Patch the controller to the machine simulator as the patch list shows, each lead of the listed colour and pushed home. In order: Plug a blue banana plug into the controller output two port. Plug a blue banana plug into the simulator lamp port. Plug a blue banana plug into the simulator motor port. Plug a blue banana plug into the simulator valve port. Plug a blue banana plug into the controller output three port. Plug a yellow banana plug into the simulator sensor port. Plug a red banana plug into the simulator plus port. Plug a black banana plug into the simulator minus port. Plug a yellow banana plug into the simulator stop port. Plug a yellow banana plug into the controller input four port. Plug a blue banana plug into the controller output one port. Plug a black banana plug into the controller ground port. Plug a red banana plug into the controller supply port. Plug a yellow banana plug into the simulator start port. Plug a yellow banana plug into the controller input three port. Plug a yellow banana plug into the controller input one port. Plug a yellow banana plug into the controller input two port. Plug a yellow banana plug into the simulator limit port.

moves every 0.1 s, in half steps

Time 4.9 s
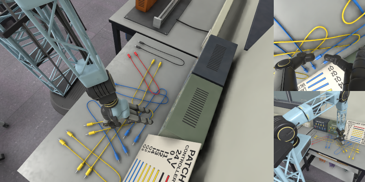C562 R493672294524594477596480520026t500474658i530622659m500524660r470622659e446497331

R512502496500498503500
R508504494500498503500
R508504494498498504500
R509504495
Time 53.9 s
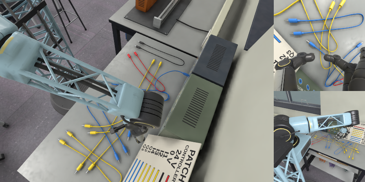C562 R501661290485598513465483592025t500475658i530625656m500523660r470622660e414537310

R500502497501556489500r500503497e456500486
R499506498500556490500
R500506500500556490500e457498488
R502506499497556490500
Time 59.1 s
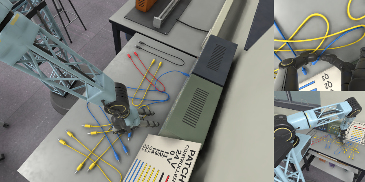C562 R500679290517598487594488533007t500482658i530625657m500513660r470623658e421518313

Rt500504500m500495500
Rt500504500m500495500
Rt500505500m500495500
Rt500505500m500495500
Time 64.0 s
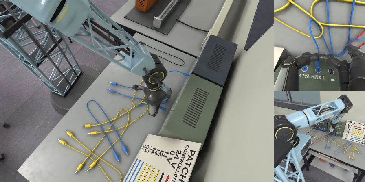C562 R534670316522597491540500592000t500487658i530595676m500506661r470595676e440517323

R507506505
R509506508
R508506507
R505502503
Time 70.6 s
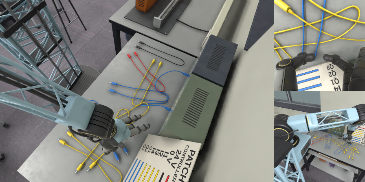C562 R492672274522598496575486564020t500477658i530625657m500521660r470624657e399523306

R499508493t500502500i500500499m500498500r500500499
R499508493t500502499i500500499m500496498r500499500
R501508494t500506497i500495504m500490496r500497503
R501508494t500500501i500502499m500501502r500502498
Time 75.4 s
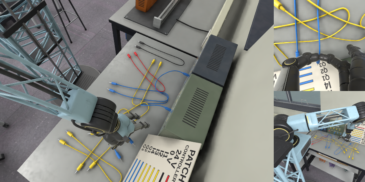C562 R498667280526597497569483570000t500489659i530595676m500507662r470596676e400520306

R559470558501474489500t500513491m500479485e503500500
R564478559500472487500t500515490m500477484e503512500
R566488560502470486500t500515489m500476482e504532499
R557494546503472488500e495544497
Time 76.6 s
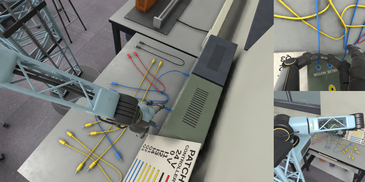C562 R522668294538592511539473588000t500489659i530595676m500507661r470594676e403538307

hold
hold
hold
hold
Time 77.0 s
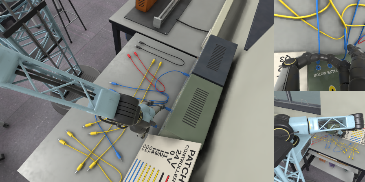C562 R522669294538592511539473588000t500489659i530595676m500507661r470594676e403538307

hold
hold
hold
hold
R502496503490502497500
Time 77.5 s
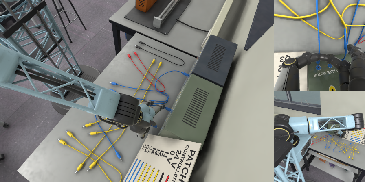C562 R522669294539592510539474588000t500489659i530595676m500507661r470594676e403538307

R505492506484504492500
R505492506488502494500
hold
R499500498500500500500
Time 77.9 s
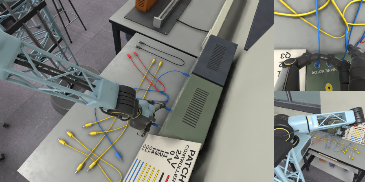C562 R523668295542591503539479590000t500489659i530595676m500507661r470594676e407530308

hold
hold
hold
hold
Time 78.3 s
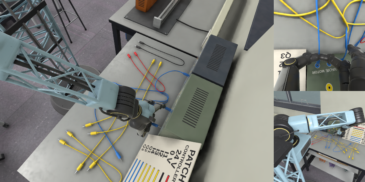C562 R523668295542591503539479590000t500489659i530595676m500507661r470594676e406530308

hold
hold
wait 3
R503498498
R505498496
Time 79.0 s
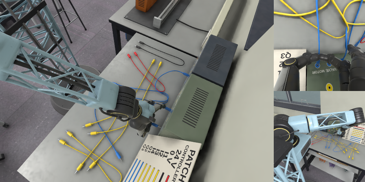C562 R523668294542591503539479590000t500489659i530595676m500507661r470594676e407530308

R508502497
R509502498
R509498498
R506494498
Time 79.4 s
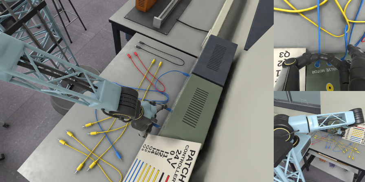C562 R525668294542591503539479590000t500489659i530595676m500507661r470594676e408532308

R506490498
R509490498
R510494497e500508500
R511498494
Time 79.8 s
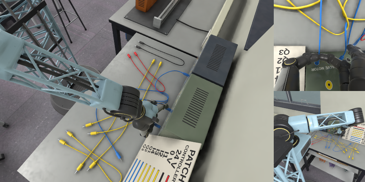C562 R526666294542591503539479590000t500489659i530595676m500507661r470594676e408532308

R512500493
R514498492
R515498490
R518498491
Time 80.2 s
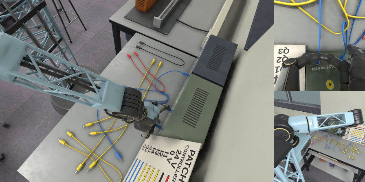C562 R528666292541591503539479589000t500489659i530595676m500507661r470594676e408533308

R517500492
Rm500476483
hold
hold
hold
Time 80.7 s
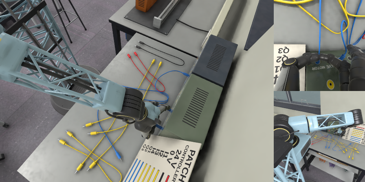C562 R528666292541591503540479589000t500489659i530595676m500507661r470594676e409534309

R508498497t500514491i500501500m500478484r500502500
R503498498t500505495i500511494m500490491r500512494
R502492496t500492498i500517491m500507497r500517491
R503482498t500486500i500522487m500515499r500521487
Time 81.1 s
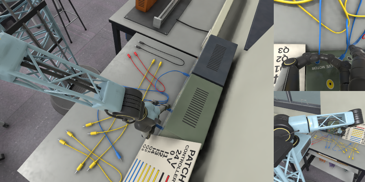C562 R528666292542591503539479590000t500488658i530604672m500508660r470604672e409533308

R503474498t500485501i500519487m500517500r500519487
R499472498t500489501i500513490m500512502r500514489
R488466507t500495500i500508493r500508493
R478460515500502500500t500499500m500501500
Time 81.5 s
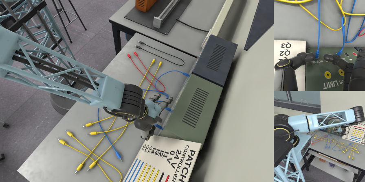C562 R528661292542591503539479589024t500475658i530622659m500523660r470622659e407527308

R474462516500510500500e492436499
R475470517501520502500i500502498e511428507
R477476519501526504500e529414518
R476478521501528504500e544410526
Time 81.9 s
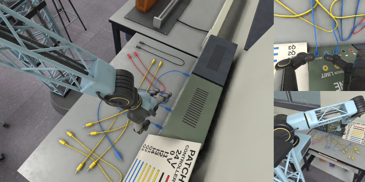C562 R522653296541591497551479583025t500475658i530623659m500523660r470624657e409510309

R476476521501528504500e554408536
R477482519501526504500e567412546
R481488518501524504500
R482492516500524503500e560440547
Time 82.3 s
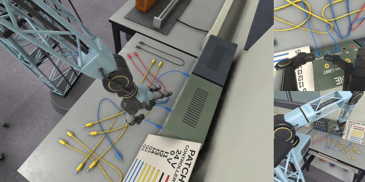C562 R517649300538592490567480571025t500475658i530623659m500523660r470624657e423491319

R482492516501522502500
R479492519502524503500e498486504
R476494521501530504500e476500489
R476494527502538503500
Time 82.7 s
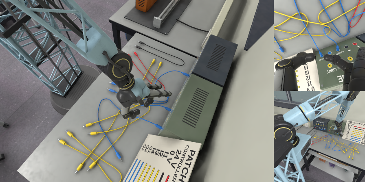C562 R512647304534593484580481557025t500475658i530623659m500523660r470624657e424487321

R474492531501544502500
R471492534501548502500
R467496536502554503500
R467498536502556503500
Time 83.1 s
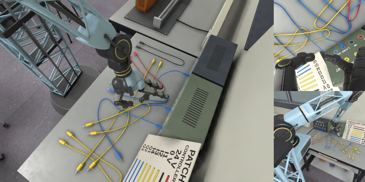C562 R505646311525593474595481523025t500475658i530623659m500523660r470624657e420488318

R469500535504556502500
R469502535504554502500e507510499
R469504535504554502500e510512500
R469506538504556502500e514514502
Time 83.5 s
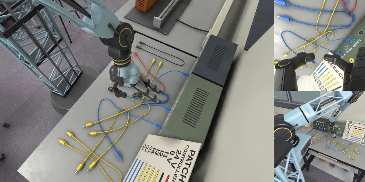C562 R498646318512594469596482481025t500475658i530623659m500523660r470624657e421490318

R472508535504556502500e514516502
R473508534504554502500e513518500
R472510532503554500500e509520498
R474512531503554500500e509520498
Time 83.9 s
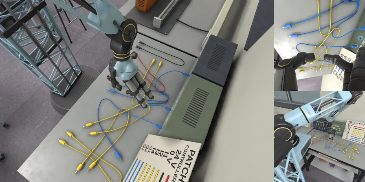C562 R491648325499595470580482442025t500475658i530623659m500523660r470624657e423494318

R474514531504554499500e505522496
R474518528504554499500e505522496
R473522527503556500500e502530493
R477526526502556499500e502534493
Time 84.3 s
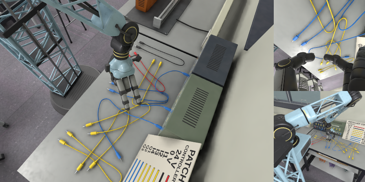C562 R485652332488596475548484414025t500475658i530623659m500523660r470624657e424499317

R479530525503554498500e499534493
R480536523503554498500e494540489
R482538516502554496500e490542487
R486544514502554496500e491544489
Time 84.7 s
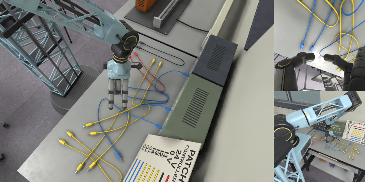C562 R481659337481597483508484402025t500475658i530623659m500523660r470624657e423507315

R489544509500554497500e493546491
R492542506500548497500
R495536504500542497500
R498528501500532497500
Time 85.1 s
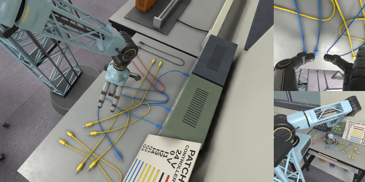C562 R479668339478597491471485406025t500475658i530623659m500523660r470624657e421516313

R500520500500522497500
hold
R498502501
hold
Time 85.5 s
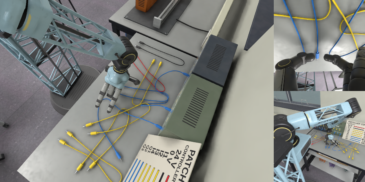C562 R479671339479597493461485409025t500475658i530623659m500523660r470624657e421519313

hold
hold
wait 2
R500502500t500504500i500502498m500497500
R500506500t500502499m500498499e496510498
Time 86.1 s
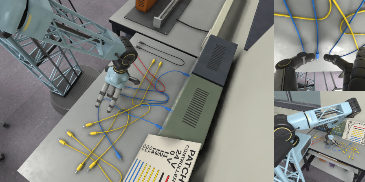C562 R479671339479597493462485409022t500476658i530622659m500522660r470624657e421519313

R498510501t500506497i500499500m500491496r500496504
R498512501t500502500i500502498m500498500r500501500
R501510502t500502499m500497499r500499501
R500512503501500502500t500498501m500503502r500501499
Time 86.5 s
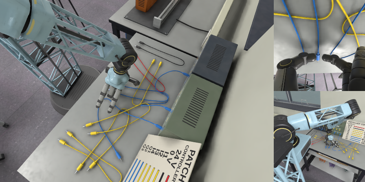C562 R479674339479597494462486409015t500479657i530620661m500518659r470623659e421521313

R500512500t500499500m500501501
R499512498t500503499i500502498m500494498r500501499
R500510500t500501501i500504496m500500501r500503497
R498510501t500504499i500502498m500496498r500501499
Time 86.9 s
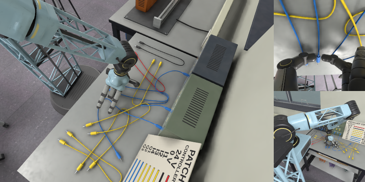C562 R479676339478597494462486409012t500480657i530620661m500516658r470621660e422523313

R500512500t500500501i500505496m500503502r500504496
R500512500i500503497
R500510500i500505496e495512497
R500510500i500505496r500505496
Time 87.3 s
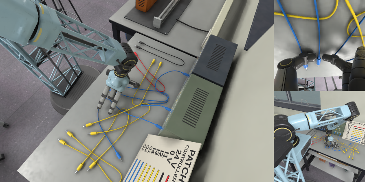C562 R479679339478597494462486409014t500480658i530621661m500518660r470621660e422525313

R500506500r500503497
R500500500t500499501i500503497r500503497
Rt500498501r500501499
hold
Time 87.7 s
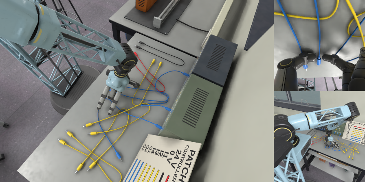C562 R479679340478597494462486409015t500480657i530625657m500518660r470625657e422526313

hold
R500500500
hold
hold
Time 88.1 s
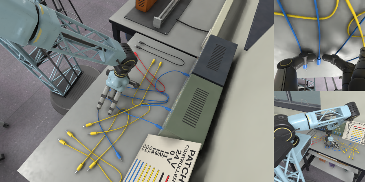C562 R479679339478597494462486409015t500480658i530625657m500518660r470625657e422526313

hold
Rt500503501m500497500
Rt500505500m500495500
Rm500495500
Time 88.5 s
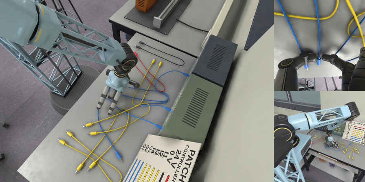C562 R479679340478597494462486409010t500482658i530625657m500515660r470625657e422526313

Rt500505500m500495500
Rm500495500
Rt500503500m500495500
Rt500504500m500495500
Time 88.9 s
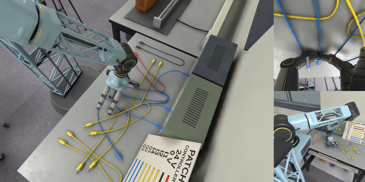C562 R479679340478597494462486409001t500486658i530625657m500510660r470625657e422526313

Rt500504500m500495500
Rt500504500m500495500
Rt500505500m500494500
Rt500502498m500496497
